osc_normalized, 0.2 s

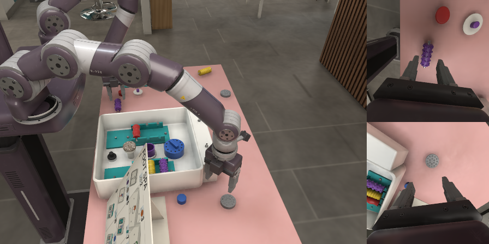R 566 -346 914, 0 0 -100, 71 -71 0, 70. L 227 228 844, 0 -1 -100, 100 4 0, 46. Base. Camera 383 -887 1637, 10 75 -66, 99 -13 0

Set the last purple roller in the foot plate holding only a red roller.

[0.000, 0.000, 0.000, 0.000, 0.000, 0.000, -0.49, -0.004, -0.006, -0.038, 0.000, 0.000, 0.000, 0.02, 0.000, 0.000, 0.000]
